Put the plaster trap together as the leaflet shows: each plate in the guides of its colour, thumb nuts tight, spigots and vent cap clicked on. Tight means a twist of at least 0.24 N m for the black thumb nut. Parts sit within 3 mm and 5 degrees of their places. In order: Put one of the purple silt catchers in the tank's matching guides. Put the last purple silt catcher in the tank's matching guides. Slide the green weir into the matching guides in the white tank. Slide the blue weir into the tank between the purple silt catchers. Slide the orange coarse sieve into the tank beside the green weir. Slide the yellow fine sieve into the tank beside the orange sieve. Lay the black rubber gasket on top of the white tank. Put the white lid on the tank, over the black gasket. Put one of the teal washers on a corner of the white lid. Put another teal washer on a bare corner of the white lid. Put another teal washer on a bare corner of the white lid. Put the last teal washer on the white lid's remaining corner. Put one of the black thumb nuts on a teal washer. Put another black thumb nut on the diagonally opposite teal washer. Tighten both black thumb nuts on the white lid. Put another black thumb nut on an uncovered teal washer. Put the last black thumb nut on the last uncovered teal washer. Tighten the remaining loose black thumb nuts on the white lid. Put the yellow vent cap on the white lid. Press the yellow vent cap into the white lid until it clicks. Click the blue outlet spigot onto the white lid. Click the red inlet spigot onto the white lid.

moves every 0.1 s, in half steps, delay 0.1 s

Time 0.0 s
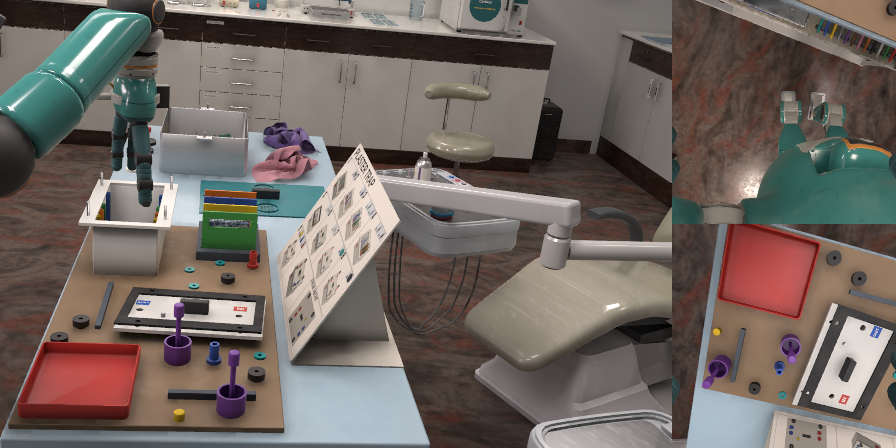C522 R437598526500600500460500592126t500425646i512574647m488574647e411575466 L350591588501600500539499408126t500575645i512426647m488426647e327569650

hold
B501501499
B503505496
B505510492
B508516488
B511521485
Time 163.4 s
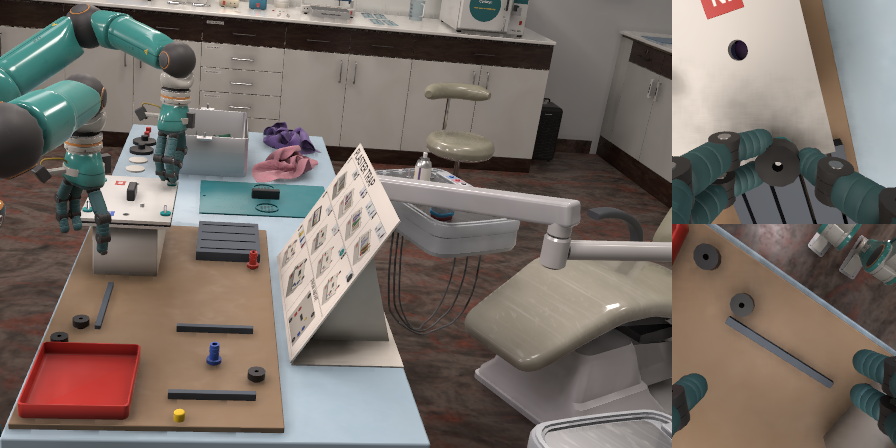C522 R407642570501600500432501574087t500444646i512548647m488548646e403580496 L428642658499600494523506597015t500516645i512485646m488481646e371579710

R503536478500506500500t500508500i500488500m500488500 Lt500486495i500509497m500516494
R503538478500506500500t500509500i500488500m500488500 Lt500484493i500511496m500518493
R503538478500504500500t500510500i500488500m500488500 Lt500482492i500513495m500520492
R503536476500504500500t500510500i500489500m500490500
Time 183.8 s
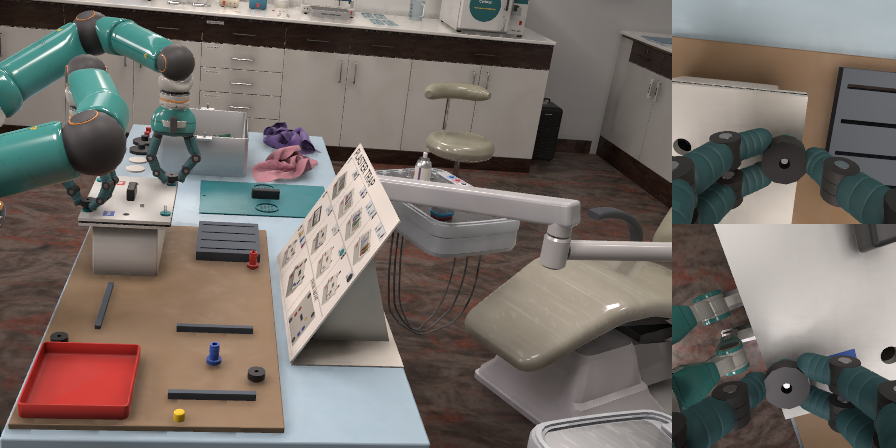C522 R397641612500600500597500475016t500483645i512516646m488516646e419591540 L428642657499600500600501505017t500520645i512485647m488486646e374582709

R502500502500614500500t500527486i500480491m500478490e488468495 L500500498500602500500t500477490i500521491m500517493
R502500502500614500500t500528485i500479490 L500500496500602500500t500474488i500523490m500519492e502506502
R502500500500612500500m500477490 L500500496498602500500t500472485i500525488m500521490
R502500500500614500500 L500500496498604500500t500471485i500526488m500522490
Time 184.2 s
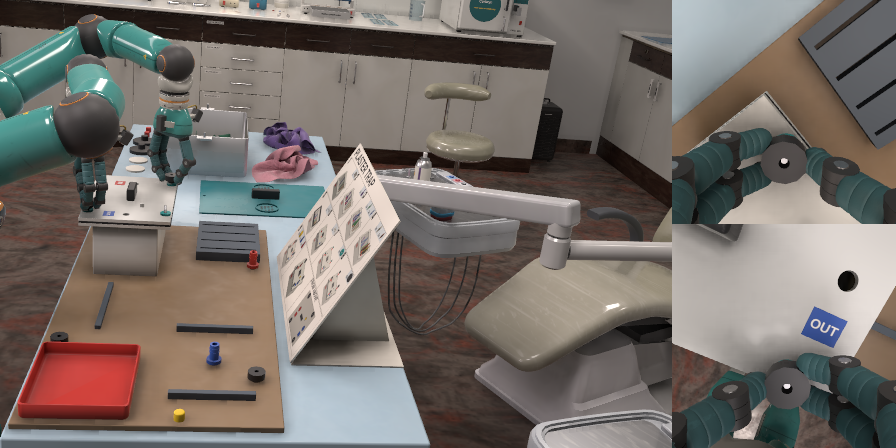C522 R397641612500600500546500411015t500483644i512516646m488516646e416585540 L428642657500600501576501435017t500519645i512485647m488486646e375584710

R502500500500614500500 L500500496498602500500m500522489
R502500500500612500500e482466497 L498500496498602500500e500504504
R502500500500612500500 L498500496498602500500
R502500498500614500500 L498500496498602502500
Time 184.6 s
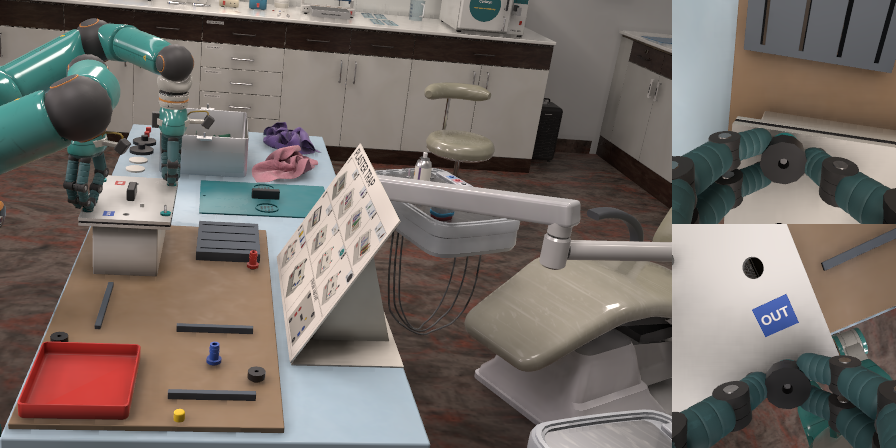C522 R398642612500600500455500411015t500483644i512516646m488516646e412576539 L428643657500600501501501400016t500519645i512484647m488486646e376587711

R502500498500614500500 L498500496498602502500
R502500498500614500500e476462499 L496500496498604502500e502506502
R502500498500614500500 L496500496498602500500
R500500498500614500500 L496500496498602500500
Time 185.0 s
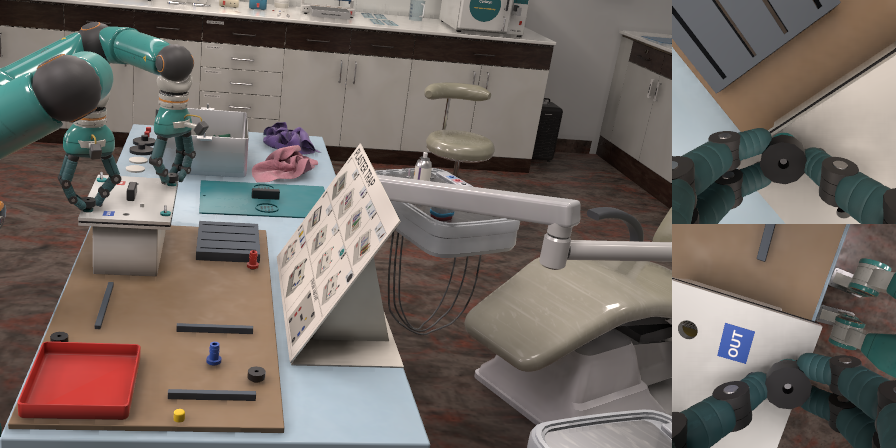C522 R398642612500600500406500465015t500484644i512516646m488516646e409571539 L428643657500600501439501421016t500519645i512484647m488486646e376588711

R500500498500606500500 L496500496498596502500
R500500498500566500500 L496500496500560502500
L496500496500522502500
hold
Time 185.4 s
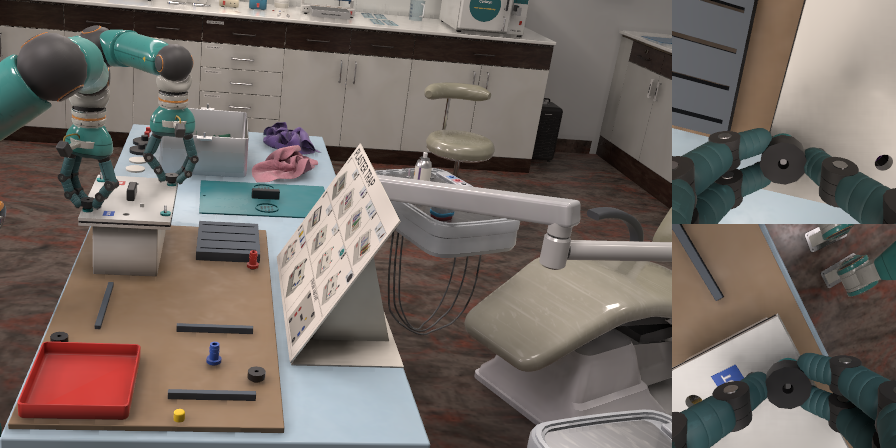C522 R398642612499600500406499534015t500484644i512516646m488516646e405565539 L428643657501600500404501472016t500519645i512484647m488486646e377591712

R500500500498500498500
hold
R500500500500500500500
Rt500521490i500483493m500482492 Lt500478490i500521491m500517492
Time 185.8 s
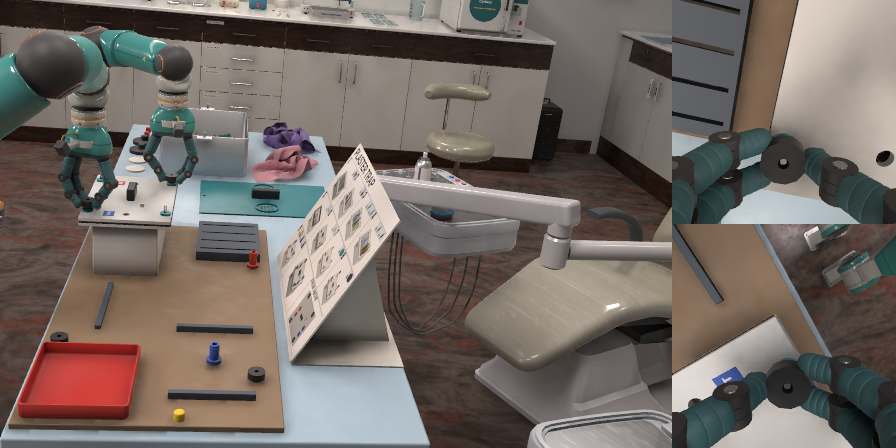C522 R398642612500600500406500535015t500484644i512516646m488516646e405565540 L428643657501600500404501474016t500519645i512484647m488486646e377591712

Rt500507497i500494498m500494498 Lt500492498i500507498m500506498
Rt500499500i500501500m500501500 Lt500501500i500499500m500499500
Rt500498500i500502500m500502500 Lt500502500i500498500m500498500
Rt500497500i500503500m500503500 Lt500503500i500498500m500498500
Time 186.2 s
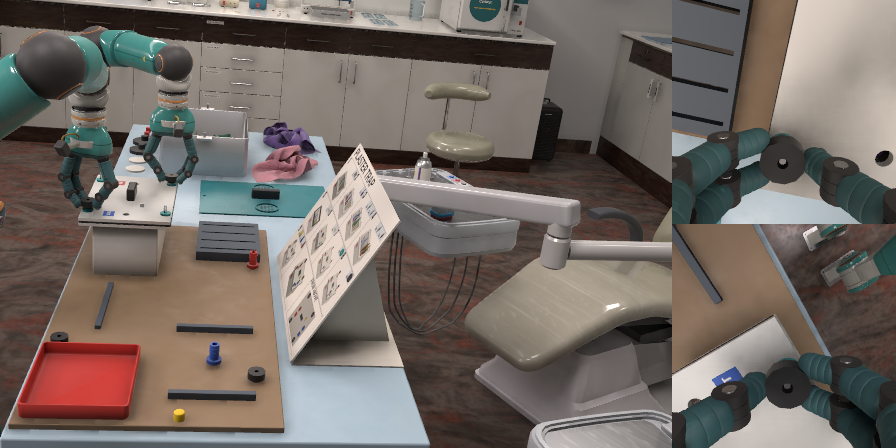C522 R398642612500600500407500536018t500482644i512517646m488517647e405565539 L428642657501600500404501474019t500520645i512483647m488484647e377591712

Rt500496500i500504500m500504500 Lt500504500i500497500m500497500
Rt500494500i500506500m500507500 Lt500506500i500493499m500492499
R500500500t500495501i500506501 Lt500503500i500493499m500492499
Ri500504501m500503500 Li500496499
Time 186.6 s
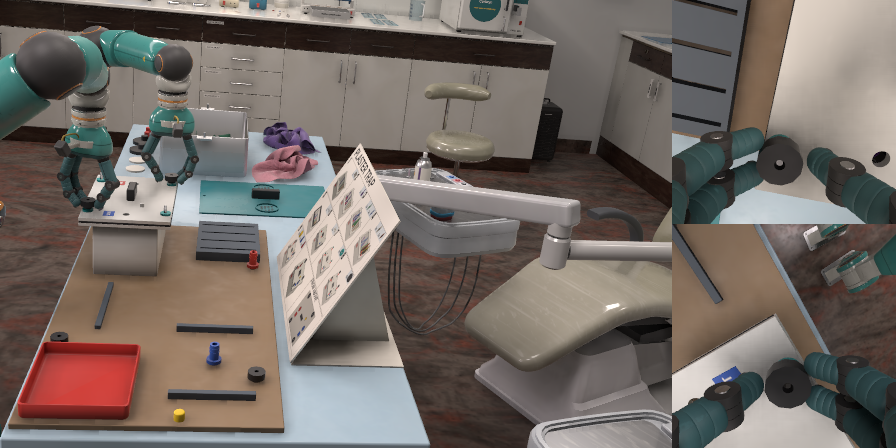C522 R398642612500600500406500535028t500477645i512522646m488523647e405565540 L428643657500600500404500474030t500525645i512477647m488478646e377591712

Ri500501500 Li500499500m500498500
R500500500500492500500 L500500500500494500500i500501500
R500500500500454500500 L500500500500458500500m500501501e496492500
R500500502500412500500 L500500500500420500500
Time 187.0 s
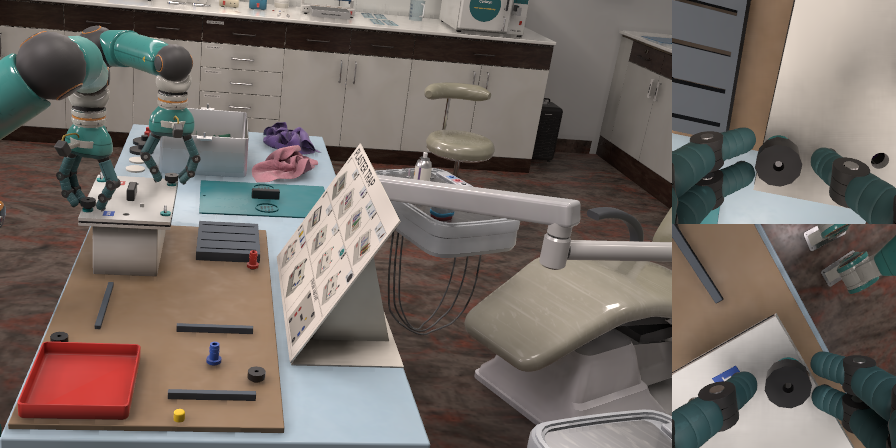C522 R398642612500600500406500533033t500475645i512524646m488525647e405565540 L428643657500600500404500472034t500525645i512475647m488474646e377591711

R500500502500390500500e522530497 L502500500500402500500
R500500502500386500500 L502500498500398500500
R500500502502386500500 L500500498500398500500e496488498
R500500502502386500500 L500500500502398500500
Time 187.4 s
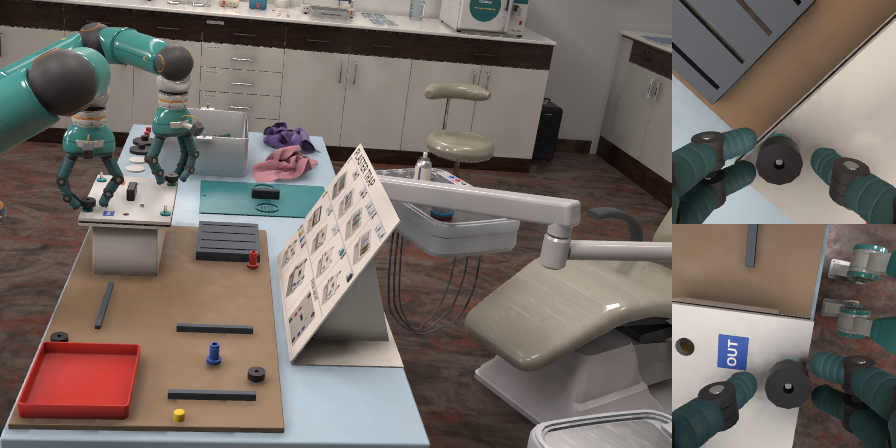C522 R398641612500600500408500461033t500475645i512524646m488525647e409571539 L428643657500600500442500419033t500525645i512475647m488475647e376589711

R498500500500388500500 L502498500502400500500
R498500500500388498500 L502500500500398500500e498490496
R498500502500386498500e514528503 L502500500500396500500
R498500502500386500500 L502500500502398500500
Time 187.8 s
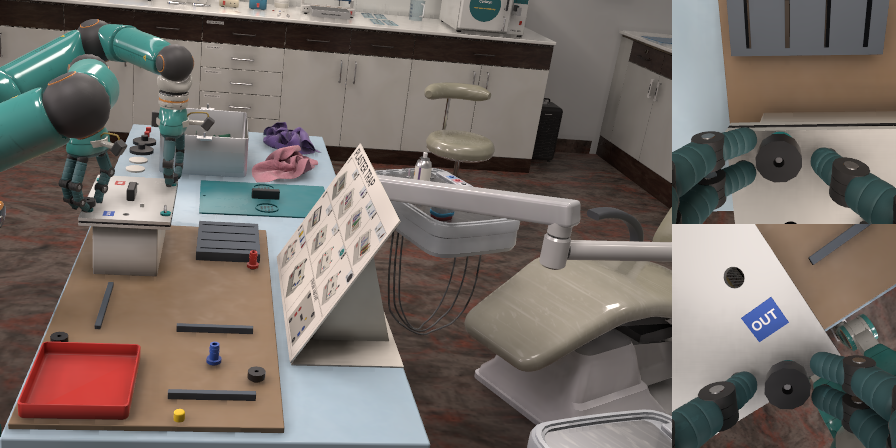C522 R398641612500600500477500403033t500475645i512524646m488525647e415581540 L428643657500600500523500403033t500525645i512475647m488475647e376586710

R498500500500386500500 L500500500502400500500
R498502498500386500500e512528501 L500500502500398500500e494486498
R498500498500388500500 L500500502500398498500
R498500500502386500500 L500500500502398498500
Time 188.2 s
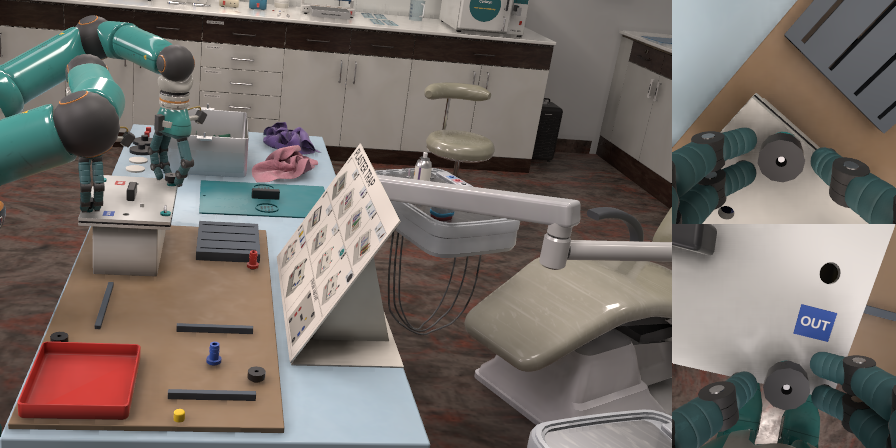C522 R398642612500600500549500413033t500475645i512524646m488525647e417586540 L428643657500600500578500437033t500525645i512475647m488475647e375584710

R500502500502388500500 L500502502502400500500
R500500498500388500500e508526504 L502498500500398500500e496488496
R500500498500386500500 L502498502500398500500
R500500500500386500500 L500500502500398500500
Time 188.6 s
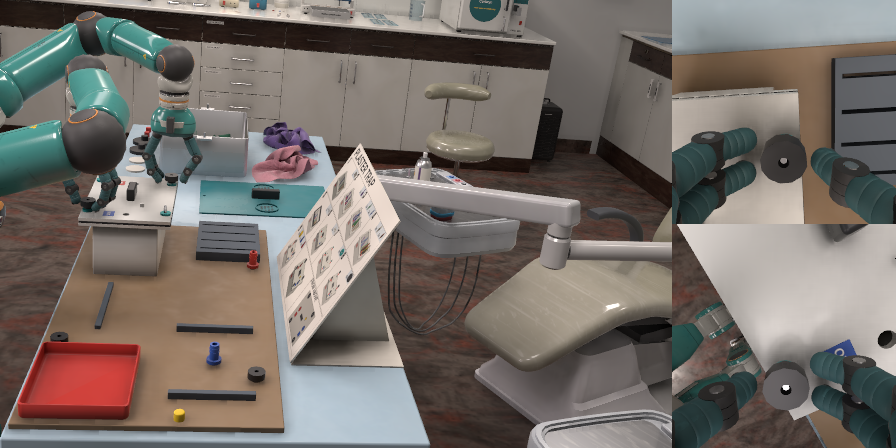C522 R397641612500600500598500479033t500475645i512524646m488525647e419592541 L428643657500600500600500508033t500525645i512475647m488475647e374582709

R500500500500386500500 L498502502500398500500
R500500500500394498500t500504500i500496500m500496500e504520504 L498500500500406500500t500496500i500504500m500505500e494486496
R500500498500434500500t500505500m500495500 L500500500500440500500t500495500i500505500
R500500498500476500500t500505500i500496500m500495500 L500498498500478500500i500505500m500506500
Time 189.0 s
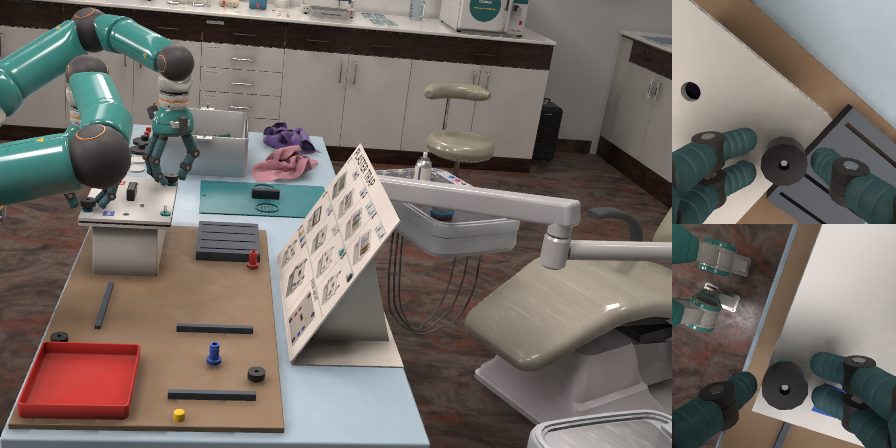C522 R397642612500600500582500557031t500475645i512524646m488524647e421598542 L428643657500600500569500573032t500525645i512476647m488476647e373580709

Rt500505500i500496500m500495500 L500500500t500495500i500505500m500506500
Rt500505500i500496500m500495500 L500500500500500500500t500501500i500505500m500506500
Rt500499500i500496500m500495500 Lt500501500i500505500m500506500
Rt500499500i500496501m500499500 Li500505500m500506500
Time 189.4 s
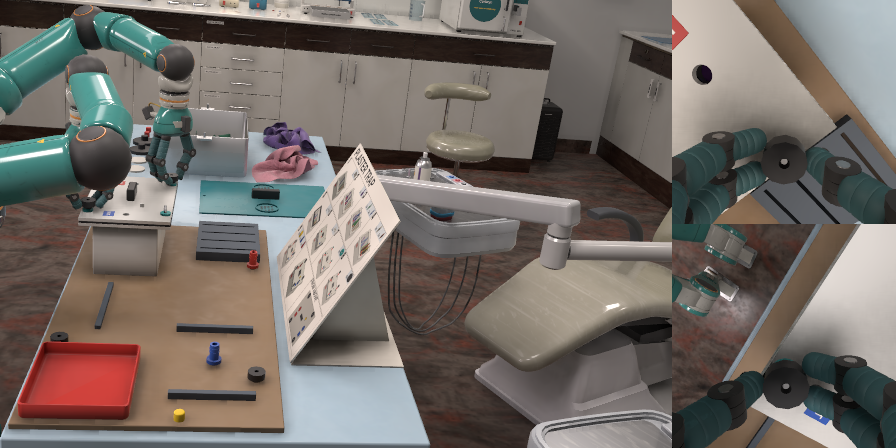C522 R397642611500600500576500566021t500480646i512519646m488519647e421598542 L428642657500600500561500579021t500521646i512482647m488483647e373580708

Rt500507498i500497499m500495498 Li500500499m500503500
Rt500520493i500489496m500487495 Lt500488496i500508497m500508497
Rt500530486i500481491m500479491 Lt500476490i500516493m500516492
R500500500500506500500t500531483i500478490m500477489 L500500502500506500500t500473487i500519492m500520490
R500500502500546500500i500478490m500476489 L500500500500542500500t500479491i500515494m500516493
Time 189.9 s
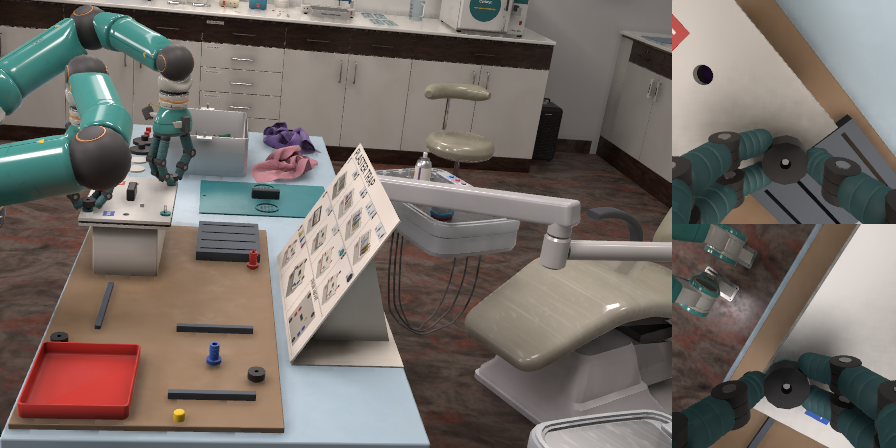C522 R397642611500600500577500564017t500482645i512516646m488517646e421598542 L428643657500600500562500578016t500519645i512485646m488487646e373580708

R500498502500588500500t500530484 L500500500500580500500i500515494m500516493
R502498502500610500500m500475489 L500500500500598500500t500478490i500517493m500517492
R502498502500614500500e492468494 L502500498500602500500e504506500
R502498502500614500500 L502500498500602500500
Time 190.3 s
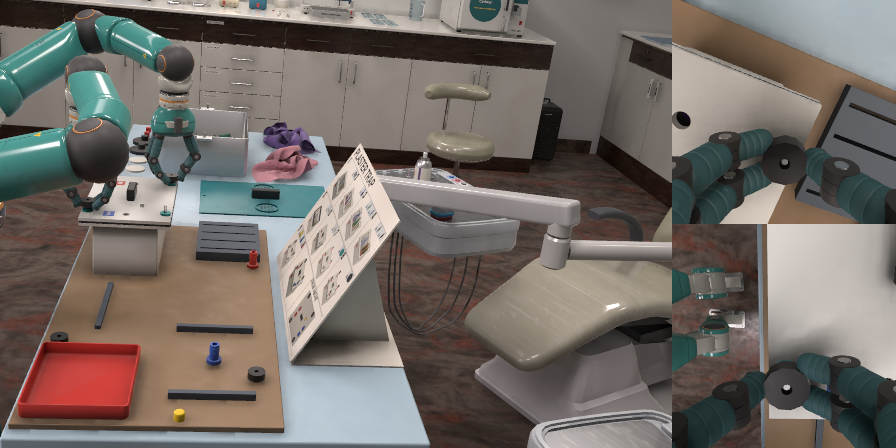C522 R397642612500600500600500496016t500483645i512516646m488517646e419593541 L428643657500600500597500524016t500519645i512485646m488487646e374582709

R502500502500614500500 L500500498498602500500m500518492
R502500502500614502500e488466495 L500500498498602500500t500475489i500519492m500520491
R502498502500612502500 L500500496500602500500t500472486i500522490m500522489
R502498502500614500500 L500500496500604500500m500523489e504506500
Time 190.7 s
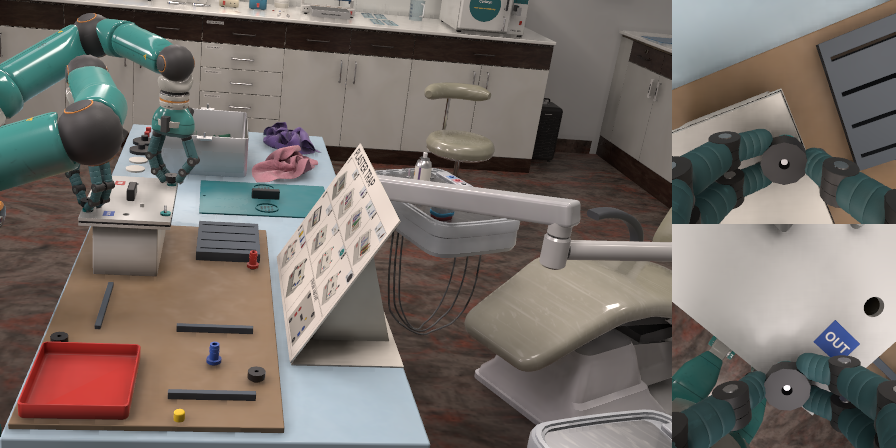C522 R397642612500600500564500423016t500483645i512516646m488517646e417587540 L428643657500600500587500450016t500519645i512485646m488487646e375584710

R502500500500614500500 L500500496498602500500
R502500500500614500500 L500500496498602500500
R502500500500614500500 L498500496498602500500
R502500500500614500500e482464499 L498500496498604500500e502506502
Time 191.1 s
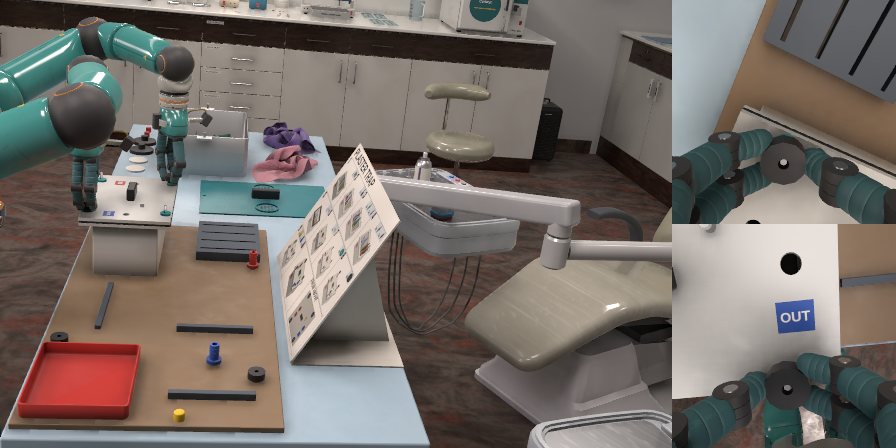C522 R398642612500600500485500401016t500483645i512516646m488517647e415581539 L428643657500600500529500404015t500518644i512485646m488487646e376587710

R502500500500614500500 L498500496498604500500
R502500500500614500500 L498500496498602500500
R502500500500614500500 L498500496498602500500e502508502
R500500500500614500500 L496500496498602500500
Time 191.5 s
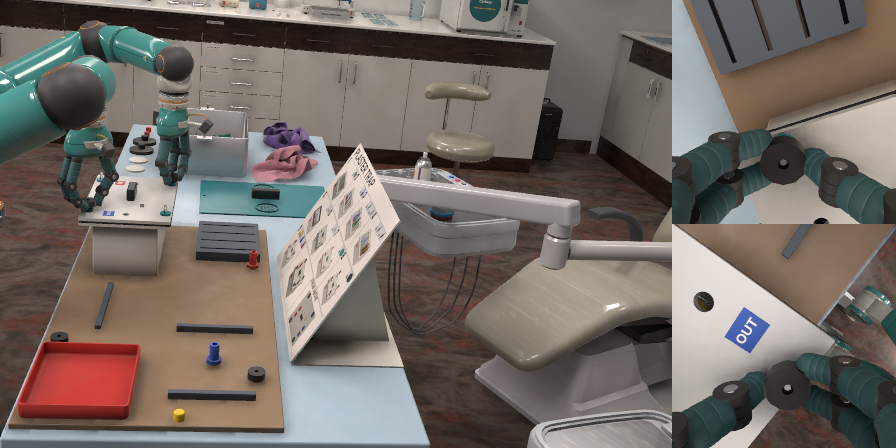C522 R398642612500600500416500447016t500483645i512516646m488517647e411573539 L428643657500600500455500411015t500518644i512485646m488487646e376588711

R500500500500612500500e476464505 L496500496500602500500
R500500500500612500500 L496500496500602502500
R500500500500606500500 L496500496498596502500
R502500500500566500500 L496500496498562502500e500500500
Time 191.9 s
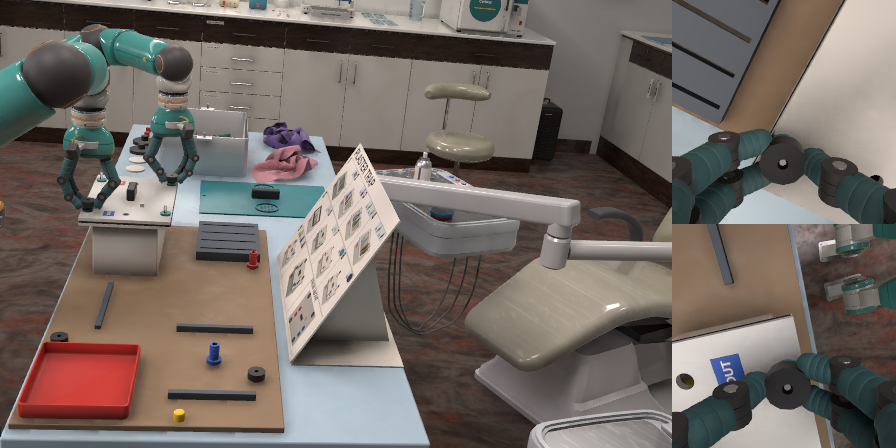C522 R398642612500600500401500516016t500483645i512516646m488517647e407568539 L428643657501600501410501457015t500518644i512485646m488486647e376590711

R502500502500524500500
L496500496
Li500523490m500525488
Rt500522490i500483493m500480492 Lt500479491i500518493m500519492
Rt500508497i500494498m500493498 Lt500493498i500506498m500507498
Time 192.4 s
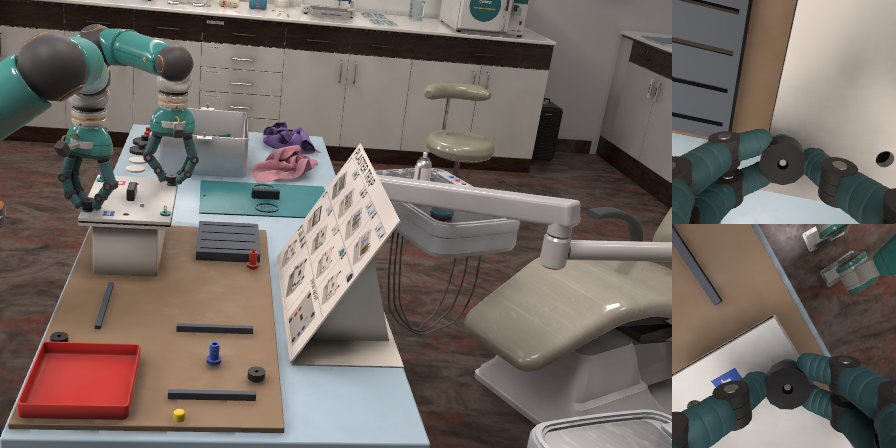C522 R398642612499600500407499536016t500483645i512516646m488517647e405565540 L428643657501600500404501474015t500518644i512485646m488486647e376590711

Rt500499500i500501500m500501500 Lt500501500i500499500m500499500
Rt500498500i500502500m500502500 Lt500502500i500498500m500498500
Rt500497500i500503500m500503500 Lt500503500i500498500m500498500
Rt500496500i500503500m500503500 Lt500504500i500497500m500497500
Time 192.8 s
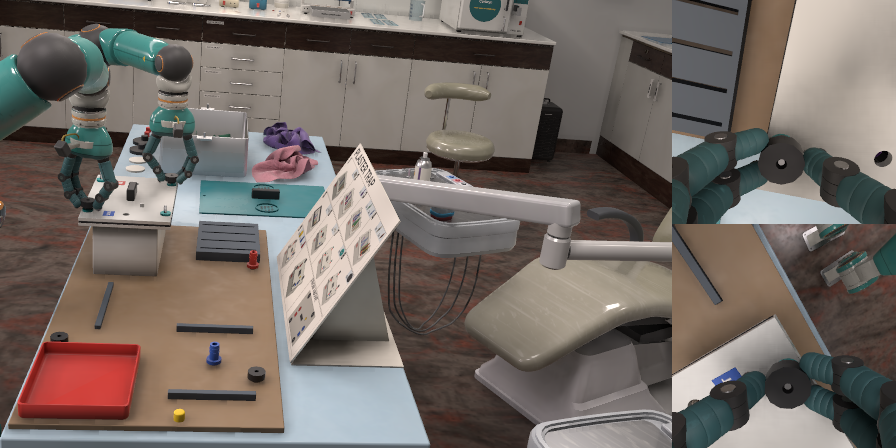C522 R398642612500600500407500536021t500481645i512518646m488520647e405565540 L428643657501600500404501474020t500520645i512482647m488483647e376590711

R500500500t500494500i500506500m500505500 Lt500505500i500494499m500491499
Ri500506500 Li500494500m500491499
Rt500497500i500504500m500502500 Li500495500m500492499
Ri500501500 Lt500501501i500498501m500498500
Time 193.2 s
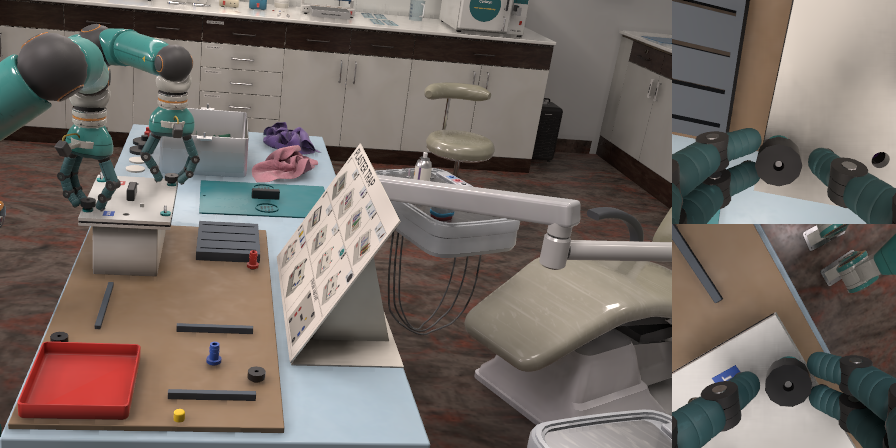C522 R398642612500600500406500535031t500475645i512523646m488524647e405565540 L428643657500600500404500474031t500524645i512477646m488476647e376590711

R500500500500492500500 L500500502500494500500m500501500
R500500500500454500500 L500500500500458500500i500501500
R500500502500412500500 L500500500500420500500
R500502502500390500500e522532501 L502500498500402500500
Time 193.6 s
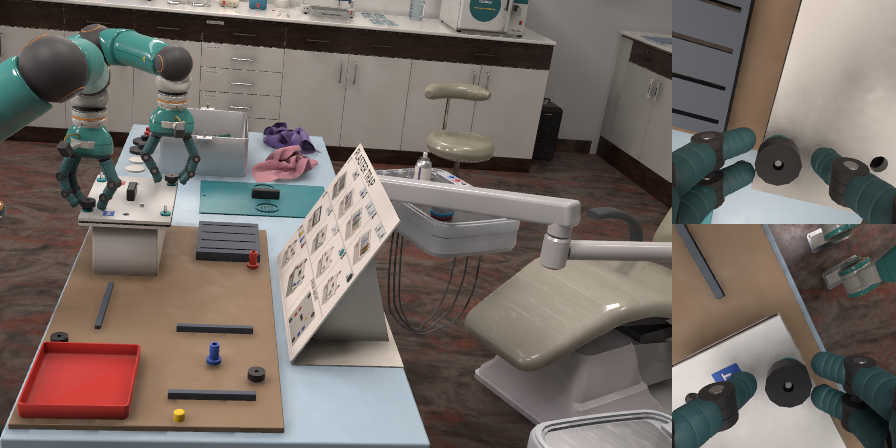C522 R398642612500600500402500522033t500474645i512525646m488524647e406567539 L427643657500600500408500462034t500526646i512475647m488475646e376590711

R500502502500386500500 L502498498502398500500
R498500502502386500500 L502498498502398500500e498484494
R500500500502388500500 L502500500500398500500
R500500500500388498500 L500500500500398500500
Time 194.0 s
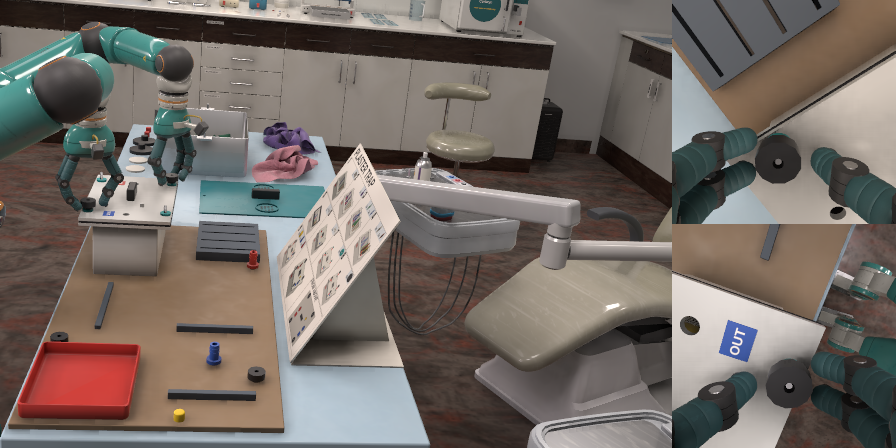C522 R398642612500600500424500435033t500474645i512525646m488524647e412576539 L428643656500600500466500406033t500525646i512475647m488475646e376587710

R498500502500386498500e514526503 L500500500502398500500
R498500502500386500500 L502500500502400498500
R498500500500386500500 L502500500500398498500
R498500500500388500500 L500500502500398500500e496490498
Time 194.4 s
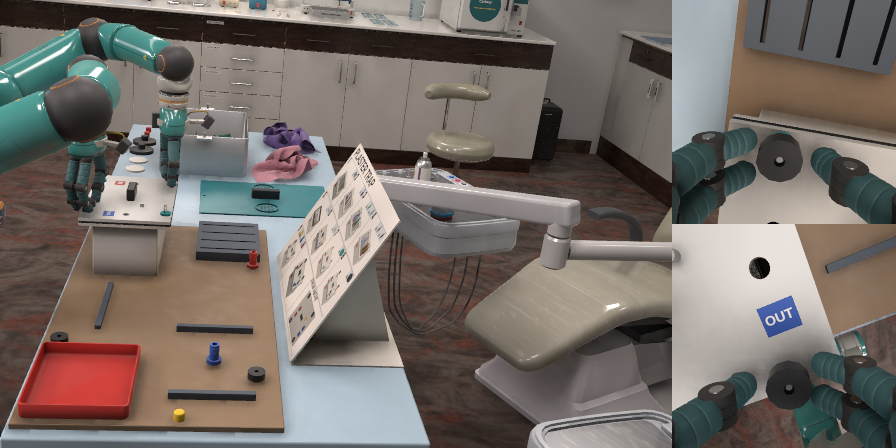C522 R398642612500600500489500401033t500474645i512525646m488524647e415581540 L428643656500600500532500405033t500525646i512475647m488475646e376586710

R498500500500386500500 L500498502500398500500
R498500498500388500500 L502500500500400500500
R498502498502388500500e510526503 L502502500500398500500e498488494
R498500500502386500500 L500500500502398500500
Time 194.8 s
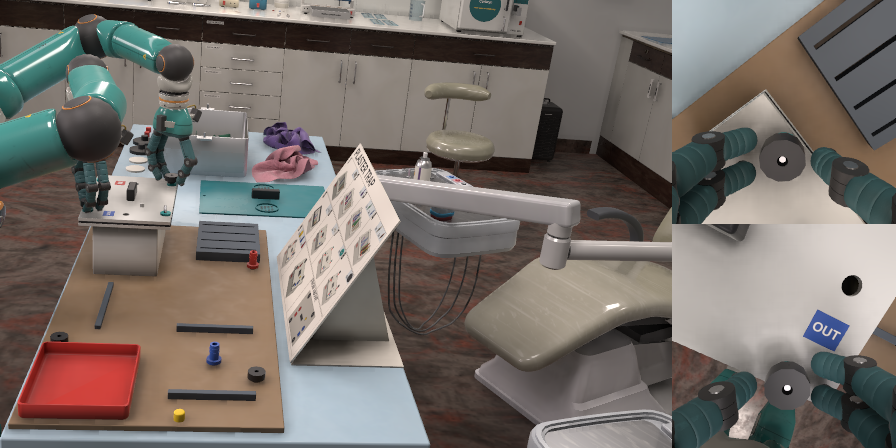C522 R397642612500600500566500425033t500474645i512525646m488524647e418588540 L428643657500600500588500453033t500525646i512475647m488475646e375585710

R500500498500386500500 L498498502502398500500
R500500498500386500500 L500500502500398500500
R500500500500388500500 L500500502500398500500e494486496
R500500500500386500500e506522504 L500500500500398500500
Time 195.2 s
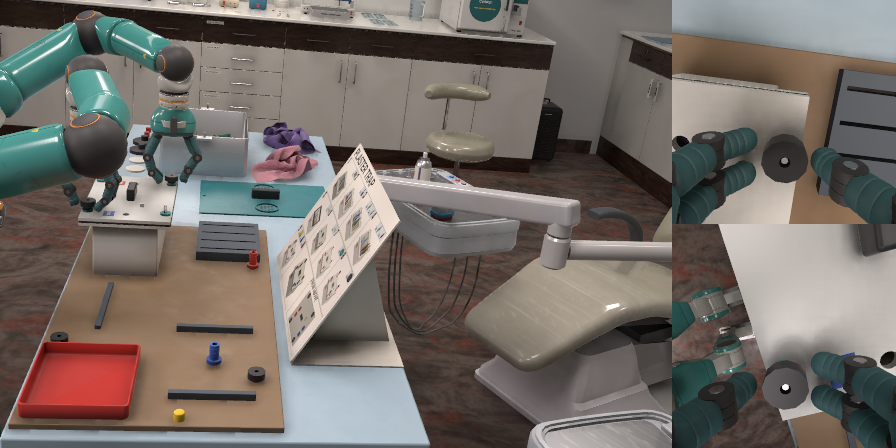C522 R397642612500600500599500511033t500474645i512525646m488524647e420596542 L428643657500600500593500536033t500525646i512475647m488475646e374581709

R500500498500396500500t500504500i500496500m500495500 L500500500500406500500t500495500i500504500m500504500
R500500498502434500500t500505500i500495500m500494500 L500500500500440500500t500494500i500505500m500505500
Lt500494500i500505500
Rt500505500i500495500m500494499 Lt500494500i500505500m500505500
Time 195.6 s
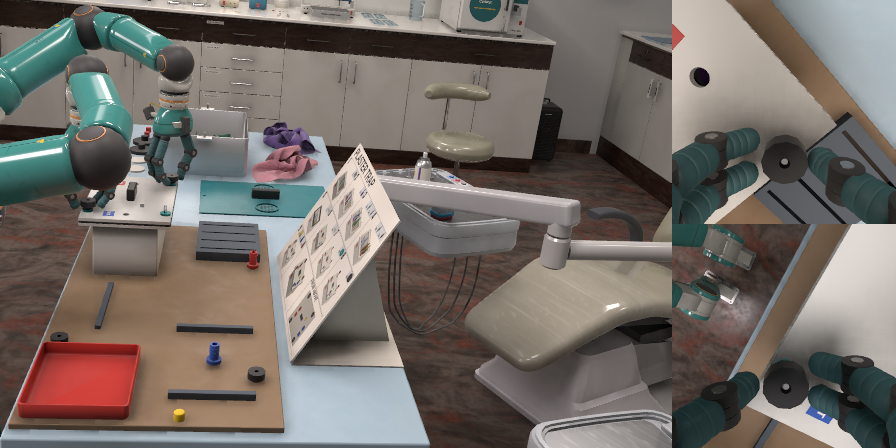C522 R397642612499600500577500564027t500477645i512522646m488521647e421599542 L428643657500600500562500579027t500522646i512478647m488478646e373580708

Rt500505500i500495500m500494499 Lt500499499i500505500m500505500
Rt500499500i500495500m500494500 Lt500500499i500505500
Rt500501500i500499500m500499500 Li500505500m500505500
Rt500512495i500492497m500492497 Li500500499m500505500
Rt500525489i500484493m500484492 Li500499500m500505500
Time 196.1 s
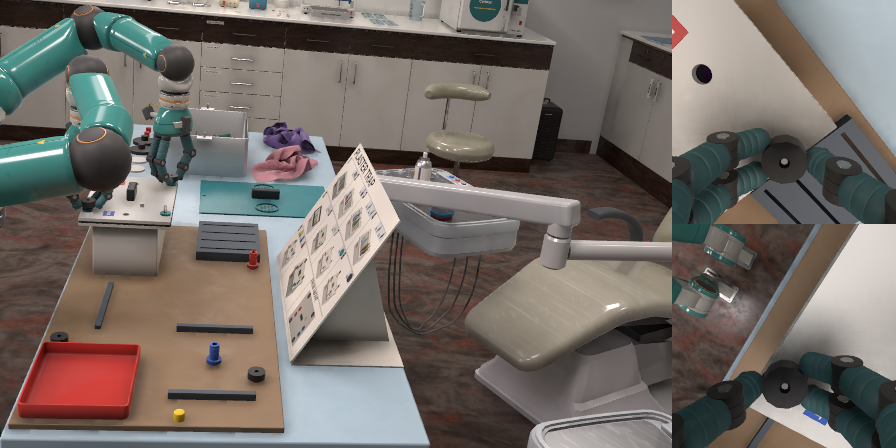C522 R397642612500600501576500565021t500479646i512518647m488517647e421599542 L428643657500600500561500579021t500522646i512484647m488484647e373580708

Rt500531484i500478490m500477489 Lt500493498i500506498m500504498
Lt500482493i500514495m500511495
Rt500527487i500480492m500479491 Lt500477490i500518493m500515493
R500498502500506500500t500521491i500485494m500484494 L500500500500506500500
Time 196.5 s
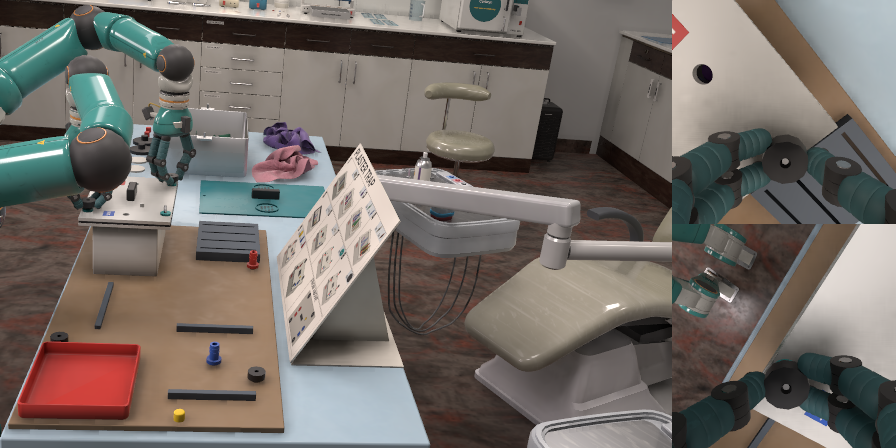C522 R397642611499600500576500565016t500482645i512516646m488515646e421599542 L428643657500600500561500579017t500520645i512485646m488486646e373580708

R500498502498546500500t500522490i500484494m500483493 L500498500500542500500m500515494
R500500502498588500500t500525488i500482493m500481492 L500498500500580500500
R500500502500610500500t500527486i500480491m500479490e492470496 L500500500500598500500t500478490i500517493
R500500502500612500500t500525488i500482493m500481492 L500500498498600500500m500516493
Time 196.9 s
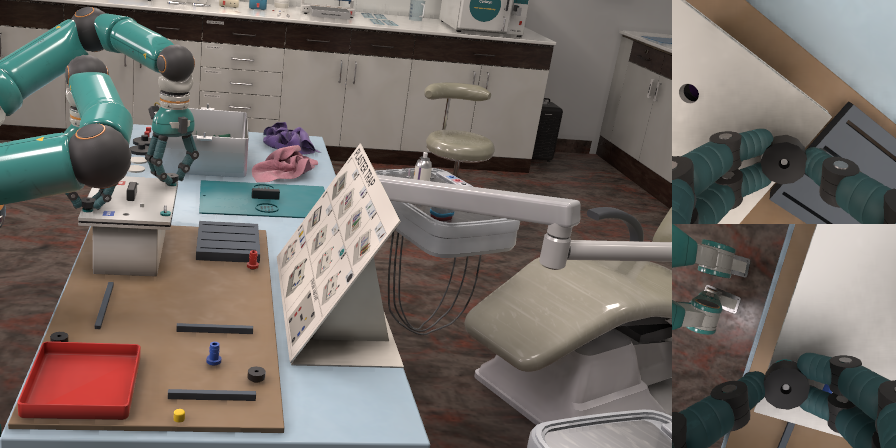C522 R397642612500600500593500537016t500482645i512516646m488515646e420597542 L428643657500600500582500557016t500519645i512485646m488486646e374581709

R500500502500614500500t500527486i500480491m500478490 L500498498498602500500i500518493e502506502
R500500504500614500500t500528485i500479491 L500498498500602500500t500476489i500519492m500518492
R502500502500614500500 L500500498500602500500t500474487i500521491m500519491
R502500502500614502500m500477490e488468497 L500500498498602500500t500473487i500522490m500520491
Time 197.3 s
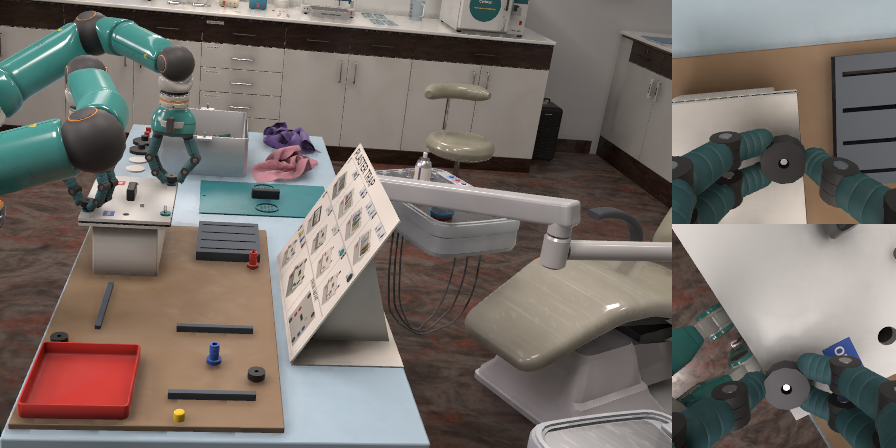C522 R397642612500600500590500456016t500483645i512516646m488516646e419590541 L428643657500600500599500486016t500519645i512485646m488486646e375583709

R502500502500614500500 L500500496498602500500t500472485i500524489m500521490
R502500502500614500500 L500498496500604500500t500472486e502504500
R502500502500614500500 L498500496498604500500
R502500502500614500500 L498500496498602500500m500522490
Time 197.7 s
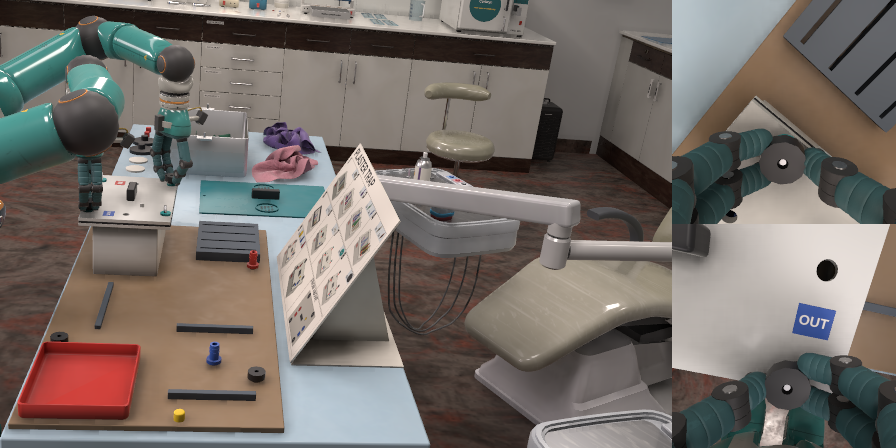C522 R397642612500600500526500403016t500483644i512516646m488516646e416584540 L428643657500600501562501421015t500518645i512485646m488486646e376585710

R502500502500614500500e482462497 L498498496498602500500
R502500500502612500500 L498500496498602500500
R502500500500612500500 L498500496498602500500e502504500
R502500500500614500500 L498500496498602500500
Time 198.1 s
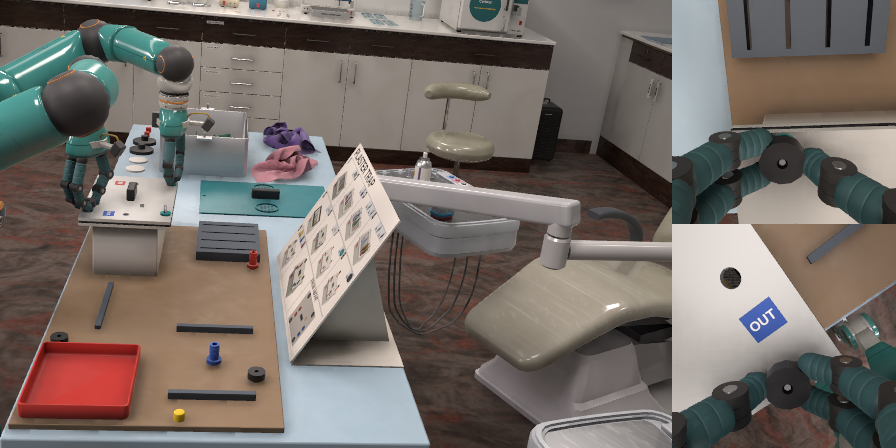C522 R398642612500600500437500422016t500483644i512516646m488516646e412575539 L428643657500600500482500402015t500518645i512485646m488486646e376588711

R502500500500614500500 L498500496498602502500
R502500500500614500500 L498500498498604502500
R500500500500614500500e474460503 L496500498498604500500e500506500
R500500500500606498500 L496500498498596500500
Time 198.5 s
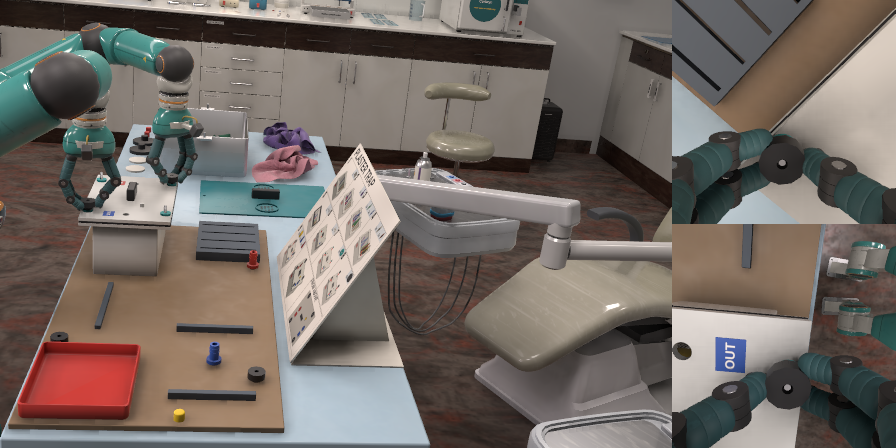C522 R398642612499600500401499485016t500483644i512517646m488516646e409571539 L428643657500600500425500434015t500518645i512485646m488486646e376590711

R500500500500566498500 L496500496500560502500
R502500502500524500500 L498500496500522502500
hold
hold
